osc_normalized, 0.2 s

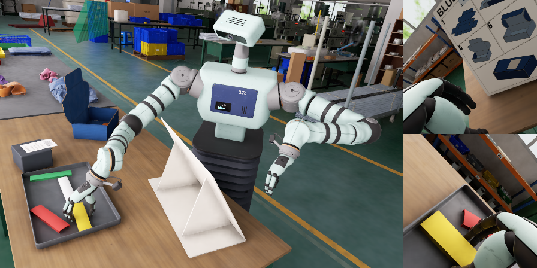R 644 -377 816, 0 0 -100, 70 -72 0, 42, tips 13 12 105, 18 67 105, 4 67 105. L 461 193 942, 0 0 -100, -93 38 0, 32, tips 12 -17 104, 18 -61 105, 4 -62 105. Base. Camera 1299 93 1462, -90 -16 -40, -22 97 10

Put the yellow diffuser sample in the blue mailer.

[0.000, 0.000, 0.000, 0.000, 0.000, 0.000, 0.15, 0.000, 0.012, 0.000, 0.000, -0.022, 0.000, 0.000, -0.024, 0.000, 0.000, 0.000, 0.000, 0.000, 0.000, 0.000, 0.21, 0.000, 0.000, 0.000, 0.000, 0.000, 0.000, 0.000, 0.000, 0.000, 0.000, 0.000, 0.000]
